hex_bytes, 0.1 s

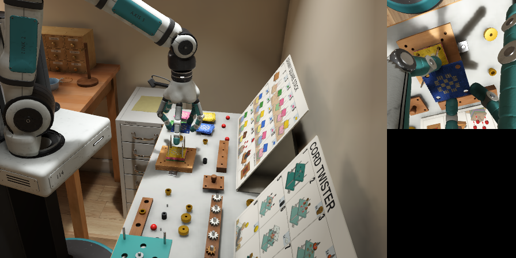R -22 549 995, 0 100 1, 98 0 20, 55, tips 0 -34 146, 97 -32 142, 20 28 146, -21 30 147, -90 -29 145. Base. Camera 658, 1 49 87, 100 -3 0

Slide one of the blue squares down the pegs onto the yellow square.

7AE7C581B800800800BFD800800800800800800800800800800800800800800800800800800
